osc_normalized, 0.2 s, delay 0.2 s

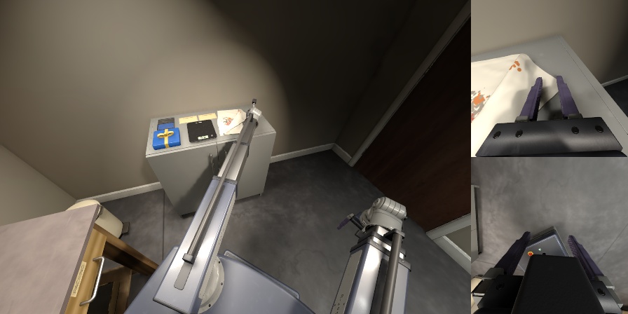R 466 -276 703, 0 0 -100, -53 -85 0, 80. L 993 429 816, 74 43 -52, 50 -87 0, 29. Camera 32 38 1406, 63 33 -70, 47 -88 0

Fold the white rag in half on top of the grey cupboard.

[0.000, 0.000, 0.000, 0.000, 0.000, 0.000, -1.00, -0.006, 0.015, 0.000, -0.005, -0.003, -0.001, 0.79]
